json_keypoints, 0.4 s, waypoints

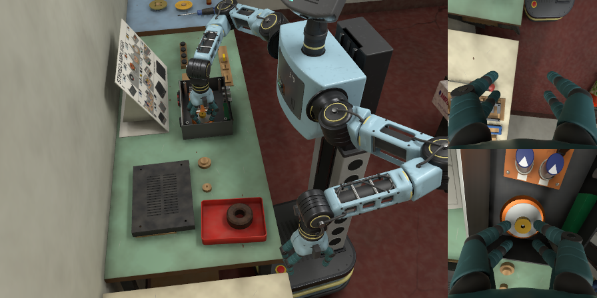R 345 -243 891, 0 0 -100, -100 -5 0, 34, tips 18 -25 131, 19 25 131, -19 25 131, -19 -25 131. L 246 480 1000, 0 0 -100, -100 2 0, 76, tips 19 46 131, 19 -46 131, -19 -46 131, -19 46 132. Base. Camera 561 986 2030, -16 -67 -73, -96 27 -4
{"right": {"points": [345.1, -243.0, 1011.4, 372.3, -242.1, 891.5, 318.5, -244.8, 891.4], "thumb": [18.2, -25.1, 131.1], "index": [18.6, 25.0, 130.8], "middle": [-18.6, 24.8, 131.0], "ring": [-18.6, -24.9, 131.1]}, "left": {"points": [246.6, 479.3, 1120.5, 198.6, 480.9, 1000.5, 294.3, 478.6, 1000.4], "thumb": [18.8, 46.2, 131.1], "index": [18.6, -45.7, 131.1], "middle": [-18.6, -46.4, 130.9], "ring": [-18.6, 45.6, 131.5]}, "base": [0.0, 0.0, 0.000]}

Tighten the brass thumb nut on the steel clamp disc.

{"right": {"points": [332.9, -247.1, 1011.6, 352.7, -228.4, 891.7, 313.7, -266.3, 891.6], "index": [18.6, 25.0, 130.7], "middle": [-18.6, 25.1, 131.1], "ring": [-18.6, -25.2, 131.2]}, "left": {"points": [246.4, 479.2, 1120.7, 198.6, 480.7, 1000.7, 294.0, 478.5, 1000.6], "thumb": [18.8, 45.7, 130.5], "index": [18.6, -45.9, 131.1], "middle": [-18.6, -46.2, 130.5], "ring": [-18.6, 45.7, 131.9]}, "base": [0.0, -0.1, 0.000]}
